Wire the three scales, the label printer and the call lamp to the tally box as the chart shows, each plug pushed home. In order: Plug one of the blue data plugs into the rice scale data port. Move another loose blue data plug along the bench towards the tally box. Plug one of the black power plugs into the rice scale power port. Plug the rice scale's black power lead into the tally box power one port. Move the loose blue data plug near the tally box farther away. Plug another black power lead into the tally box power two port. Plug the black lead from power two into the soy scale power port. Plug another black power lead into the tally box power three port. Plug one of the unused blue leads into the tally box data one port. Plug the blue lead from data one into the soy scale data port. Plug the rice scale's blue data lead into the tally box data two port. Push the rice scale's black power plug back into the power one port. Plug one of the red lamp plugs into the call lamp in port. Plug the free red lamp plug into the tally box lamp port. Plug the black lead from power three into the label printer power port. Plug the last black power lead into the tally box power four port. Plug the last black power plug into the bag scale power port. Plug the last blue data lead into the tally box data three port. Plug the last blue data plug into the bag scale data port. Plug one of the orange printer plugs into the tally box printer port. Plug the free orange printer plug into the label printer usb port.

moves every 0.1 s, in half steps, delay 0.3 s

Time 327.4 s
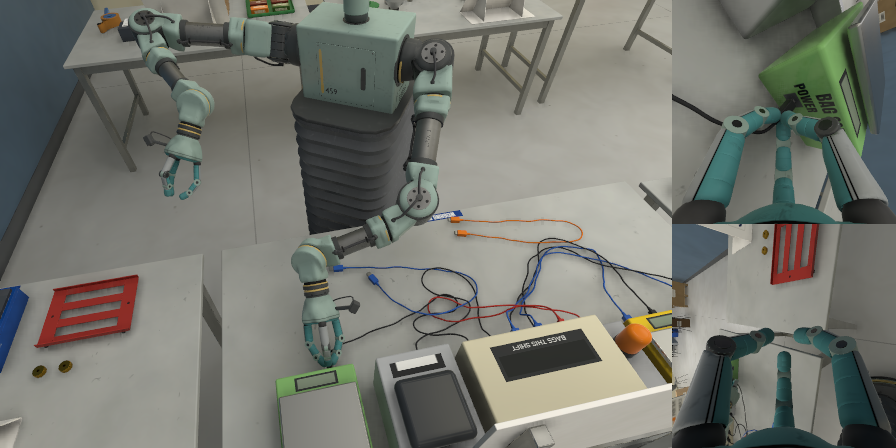C549 R386677438472567432526574562027t500479646i519511647m482511647e366612533 L486721341515561422511421440002t500504645i510493647m492494647e541668413

L503496500
L500496503
hold
hold
hold
L506498499
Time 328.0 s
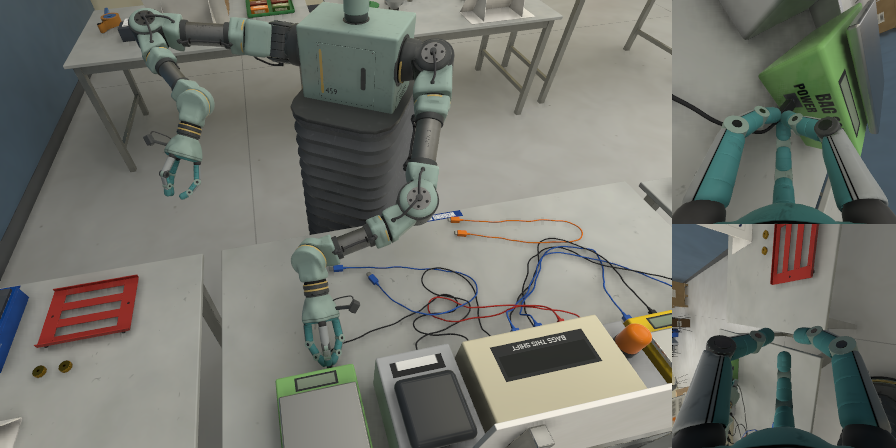C549 R386677438472567432526574562027t500479646i519511647m482511647e366612533 L486721341515561422511421440001t500504645i510493647m492495647e541668414

L508498496
L509498492
L510498487
L512498484
L513500482
L514500481
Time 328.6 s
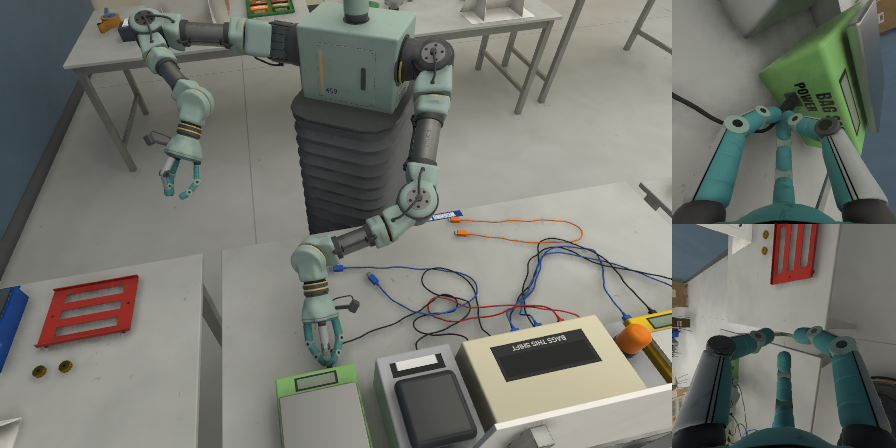C549 R386677438472567432526574562027t500479646i519511647m482511647e366612533 L486721341515561422511421440000t500504645i510494647m493496647e541668414

L516500479
hold
hold
L514498481
hold
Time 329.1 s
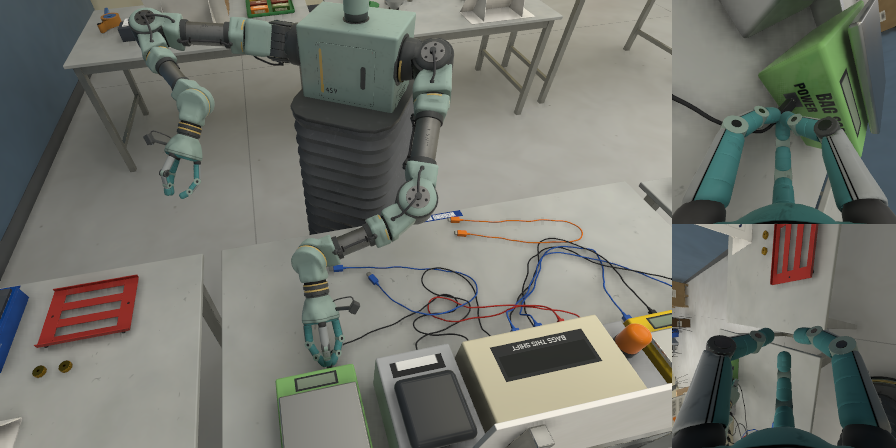C549 R386677439472567431526574562027t500479646i519511647m482511647e366611533 L486722341514561422511421440000t500503644i511493647m493494647e541667414

hold
L516496482
L518496483
L520494483
L522492484
hold
L519492484
L518492486
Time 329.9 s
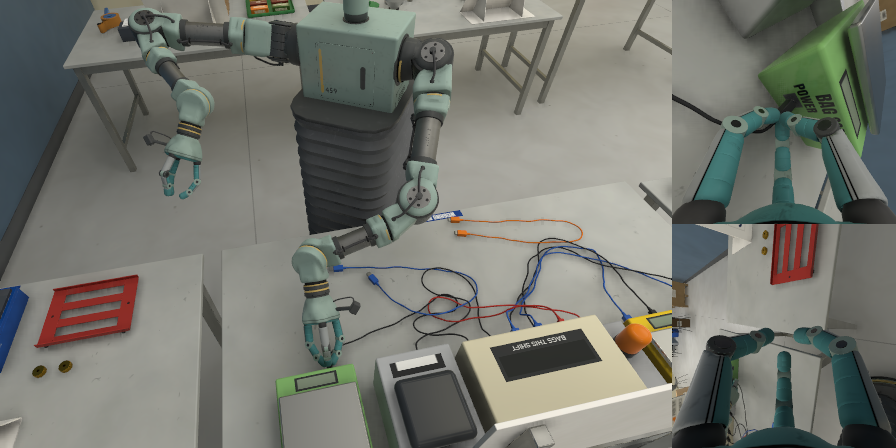C549 R386677438472567432526574562027t500479646i519511647m482511647e367611532 L486721341514562423511421439001t500503644i510492647m493493647e541667413

hold
L516494485
hold
hold
hold
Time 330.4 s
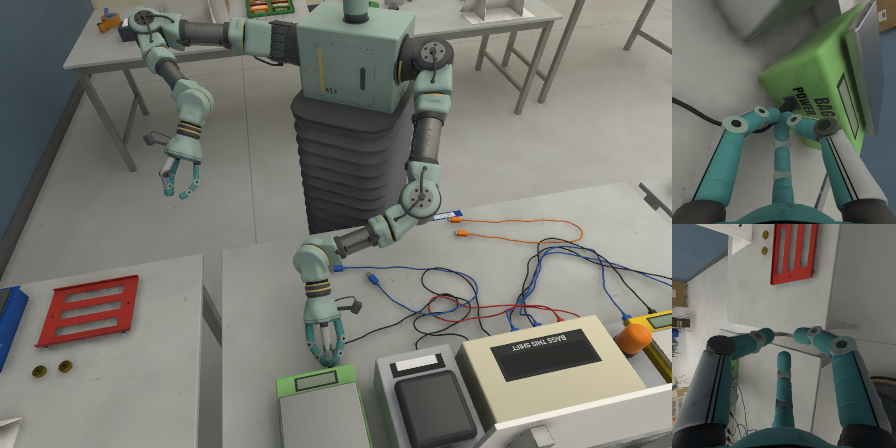C549 R386677438472567432526574562027t500479646i519511647m482511647e366611533 L487721341514562422511421439001t500503644i511493647m493493647e543667413

L514498485
L513500482
hold
L513500480
hold
L513500482
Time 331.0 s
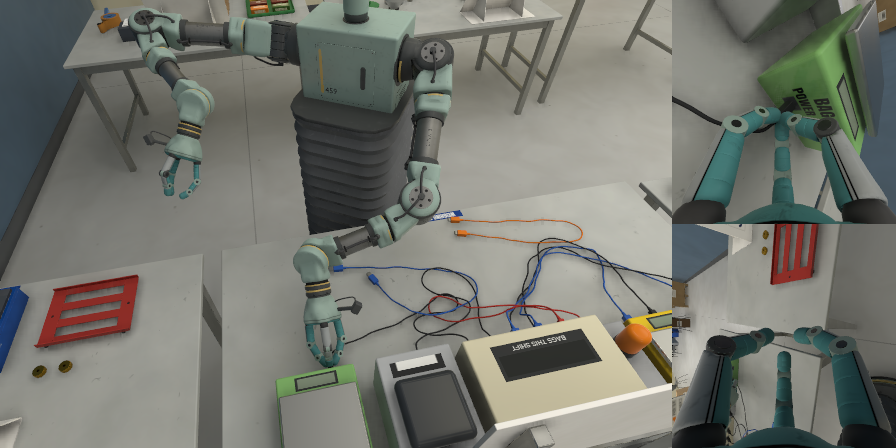C549 R386677438472567431526574562027t500479646i519511647m482511647e366611533 L487721341514562422511421439001t500503644i510493647m493493647e542667413

hold
hold
L512498487
L508498493
L504498498
L502498501
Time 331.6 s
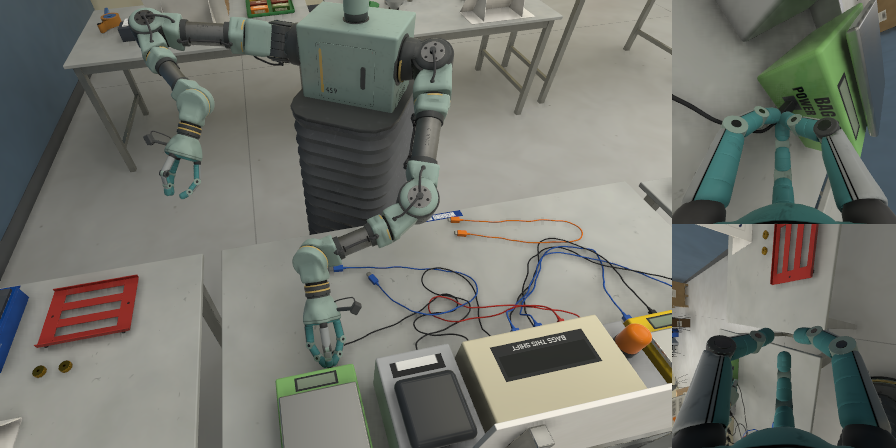C549 R386677438472567432526574562027t500479646i519511647m482511647e367611533 L487721340514562423511421439001t500503644i510493647m492493647e542667413

L502498501
Lm508505496
L504496501i491504496
Lt500498499
Lm507504496
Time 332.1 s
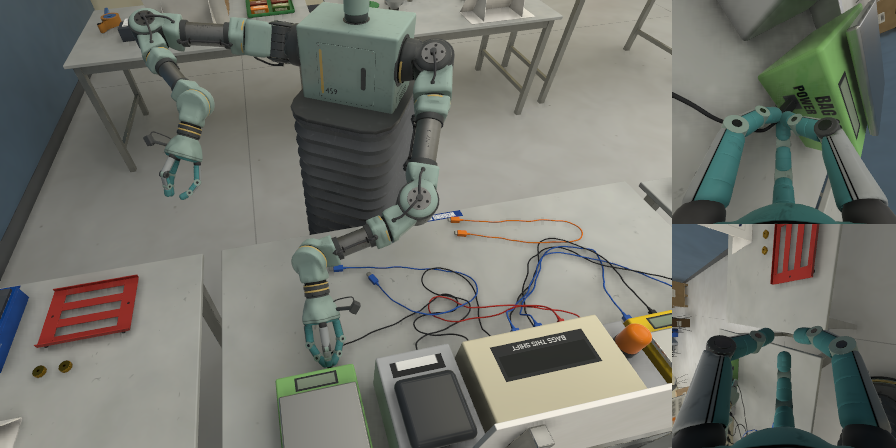C549 R386677438472567432526574562027t500479646i519511647m482511647e367611533 L486721341515561422511421440000t500503645i510494647m493495647e541668413

Lt500499499i491504496m507505496
Lt500500499i493504496m506504496
L504496501t500507501i499500498m499500498
L503496502t500515502i506496500m491495500e494492498
L502494507t500516502i508494500m488494500
L501490516i509494501m488493501
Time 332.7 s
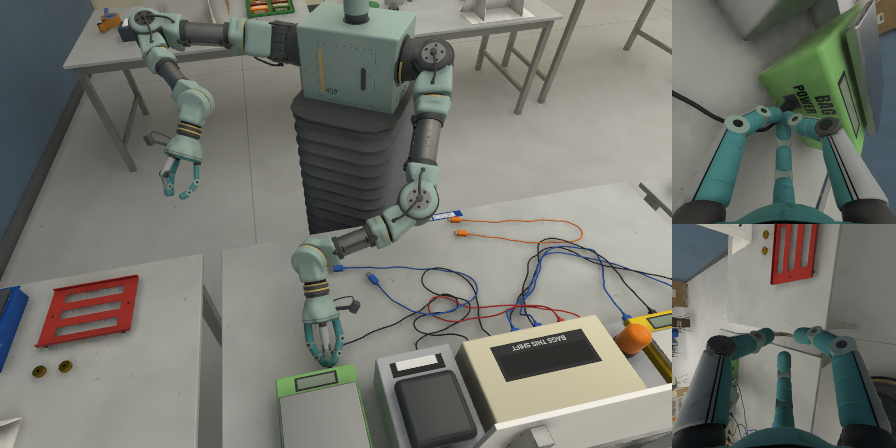C549 R386677438472567432526574562027t500479646i519511647m482511647e366612533 L486721341515561422511420440000t500504644i510495647m493496647e541668414

L499482527504500501500i505497500m494497500
L499470544512496501500
L500458563522492504500
L503448575531482509500
L510442583543472513500
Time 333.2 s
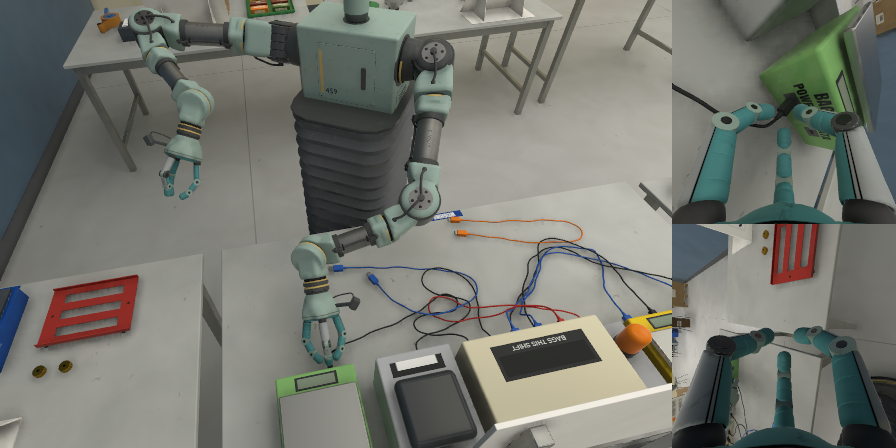C549 R386677438472567432526574562027t500479646i519511647m482511647e366611533 L486720343515561422511421440026t500521646i519489646m481489646e542667413

L514442581548462516500
L521446576551454519500e480490497
L525456566547448521500e482484494
L528462559542444521500e492474487
L529470552536440522500e505456476
